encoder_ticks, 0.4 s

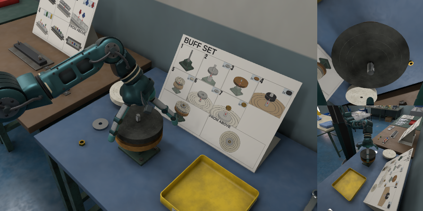R joints -16 21 84 -27 -76 -136, 541 77 132, 0 0 -100, -88 48 0, 148, tips 0 -109 135, 94 54 137, -94 54 137. Torso joints 802. Base. Camera 384 -525 726, 26 71 -65, 94 -33 2
1871,2282,3008,1736,1186,498,148,0,-109,135,94,54,137,-94,54,137,802,0,0,2048

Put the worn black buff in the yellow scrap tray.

1871,2283,3015,1737,1179,494,148,0,-108,136,95,55,137,-94,54,137,792,0,0,2048
